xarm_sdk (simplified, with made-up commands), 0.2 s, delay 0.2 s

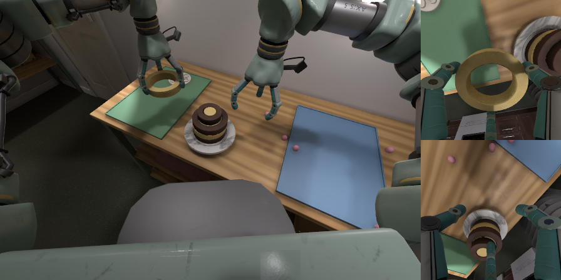R 455 -158 191, 0 0 -100, -88 48 0, 99, tips 0 -58 146, 50 29 147, -50 28 147. L 578 133 200, 0 1 -100, -26 -96 -1, 118, tips 0 68 148, 58 -33 148, -57 -33 148. Base. Camera 100 -4 510, 58 -3 -81, -5 -100 0
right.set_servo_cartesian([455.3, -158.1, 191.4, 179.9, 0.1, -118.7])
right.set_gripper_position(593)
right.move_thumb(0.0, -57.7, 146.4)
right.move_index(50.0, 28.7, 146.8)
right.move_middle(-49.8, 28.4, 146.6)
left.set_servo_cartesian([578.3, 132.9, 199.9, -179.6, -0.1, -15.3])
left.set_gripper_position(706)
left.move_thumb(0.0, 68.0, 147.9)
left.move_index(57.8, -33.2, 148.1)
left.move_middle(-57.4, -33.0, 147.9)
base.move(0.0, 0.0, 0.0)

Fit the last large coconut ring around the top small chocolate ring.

right.set_servo_cartesian([437.8, -273.4, 165.3, 179.9, -0.1, -112.5])
right.set_gripper_position(595)
right.move_thumb(0.0, -57.9, 146.4)
right.move_index(50.5, 28.8, 146.7)
right.move_middle(-50.1, 28.7, 146.6)
left.set_servo_cartesian([517.9, 37.7, 202.5, -179.8, 0.0, -15.3])
left.set_gripper_position(614)
left.move_thumb(0.0, 53.4, 148.8)
left.move_index(36.8, -21.3, 149.1)
left.move_middle(-36.5, -22.0, 148.9)
